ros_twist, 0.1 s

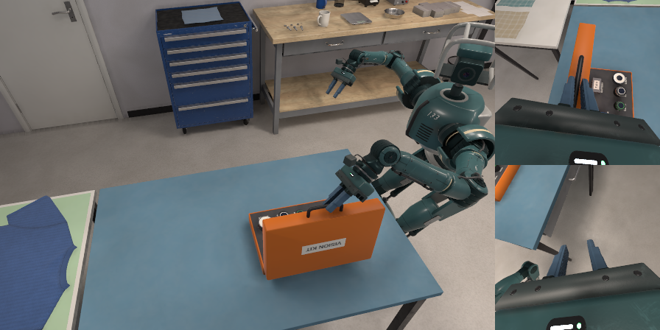R 412 -324 972, 58 41 -71, 58 -82 0, 36. L 637 504 1121, 69 28 -66, 16 -96 -24, 12. Base. Camera 879 1099 1857, -2 -73 -69, -100 5 -3

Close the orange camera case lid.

right_twist: {linear: {x: 0.000, y: 0.000, z: 0.000}, angular: {x: 0.00, y: 0.00, z: 0.00}}
right_gripper: {position: 0.036}
left_twist: {linear: {x: 0.028, y: -0.172, z: -0.026}, angular: {x: 0.31, y: 0.04, z: 0.00}}
left_gripper: {position: 0.012}
cmd_vel: {linear: {x: 0.000, y: 0.000}, angular: {z: 0.00}}
